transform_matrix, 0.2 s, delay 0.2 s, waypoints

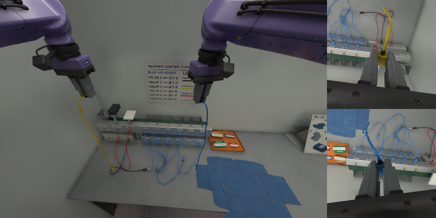R 461 -126 581, 3 1 -100, -24 97 0, 13. L 479 272 590, 3 0 -100, 11 99 1, 17. Base. Head 0 38. Camera 137 0 787, 79 0 -62, 0 -100 0
right matrix: -0.970 -0.240 0.035 0.461 -0.240 0.971 0.011 -0.126 -0.036 0.002 -0.999 0.581; gripper: 0.013
left matrix: -0.993 0.112 0.033 0.479 0.112 0.994 0.002 0.272 -0.033 0.006 -0.999 0.590; gripper: 0.017
base: 0.000 0.000 0.000
head: 0.000 0.665

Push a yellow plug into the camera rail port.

right matrix: -0.970 -0.240 0.034 0.460 -0.240 0.971 0.011 -0.127 -0.036 0.002 -0.999 0.581; gripper: 0.000
left matrix: -0.993 0.113 0.033 0.479 0.113 0.994 -0.001 0.272 -0.033 0.003 -0.999 0.591; gripper: 0.000
base: 0.000 0.000 0.002
head: -0.001 0.664
